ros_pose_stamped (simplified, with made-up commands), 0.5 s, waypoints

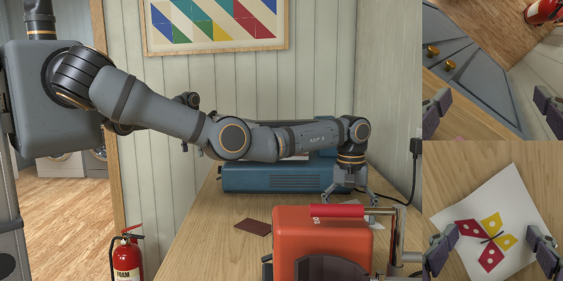R 623 -426 8, 0 0 -100, -50 86 0, 92. L 640 307 42, 0 0 -100, 0 100 0, 106. Camera -133 -893 400, 57 79 -21, 80 -59 -5
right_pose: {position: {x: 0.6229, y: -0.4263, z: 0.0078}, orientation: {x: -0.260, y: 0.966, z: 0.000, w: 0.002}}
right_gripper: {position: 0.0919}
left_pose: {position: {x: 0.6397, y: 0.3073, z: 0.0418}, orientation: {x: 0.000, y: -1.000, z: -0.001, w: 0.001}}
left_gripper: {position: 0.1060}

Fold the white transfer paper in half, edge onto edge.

right_pose: {position: {x: 0.6223, y: -0.4262, z: 0.0080}, orientation: {x: -0.260, y: 0.966, z: 0.001, w: 0.001}}
right_gripper: {position: 0.0776}
left_pose: {position: {x: 0.6400, y: 0.3072, z: 0.0417}, orientation: {x: 0.000, y: -1.000, z: -0.001, w: 0.001}}
